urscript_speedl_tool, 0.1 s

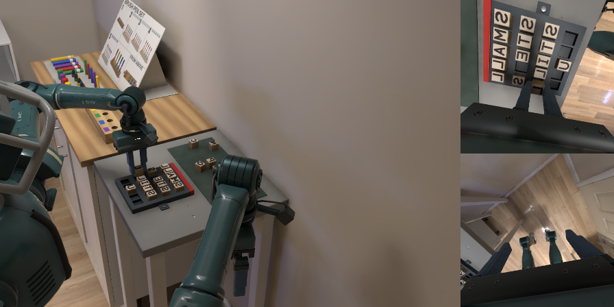R 31 668 613, 0 100 0, 14 0 -99, 110. L -233 790 1076, 1 100 -4, -87 -1 -49, 23. Base. Camera 837, 2 56 83, 100 -3 0

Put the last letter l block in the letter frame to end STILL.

speedl(in_tool([0.000, 0.000, 0.000, 0.00, 0.00, 0.00]), a=5) # right
rq_move(0) # right
speedl(in_tool([-0.003, 0.005, 0.037, 0.01, 0.04, 0.00]), a=5) # left
rq_move(223) # left
set_base([0.000, 0.000, 0.00])
